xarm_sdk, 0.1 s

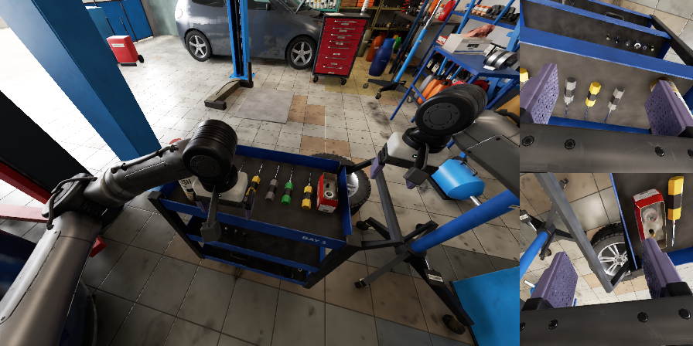R 574 -257 1077, 0 0 -100, 21 98 0, 71. L 430 128 1048, 0 0 -100, 0 100 0, 94. Camera 237 14 1402, 65 12 -75, 18 -98 0
right.set_servo_cartesian([574.5, -256.6, 1077.4, -179.8, -0.1, 167.8])
right.set_gripper_position(641)
left.set_servo_cartesian([430.2, 127.7, 1047.8, 180.0, 0.0, -180.0])
left.set_gripper_position(850)

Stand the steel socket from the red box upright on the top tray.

right.set_servo_cartesian([596.1, -236.4, 1054.4, -179.8, -0.1, 153.3])
right.set_gripper_position(361)
left.set_servo_cartesian([430.0, 127.6, 1047.4, 180.0, 0.0, -180.0])
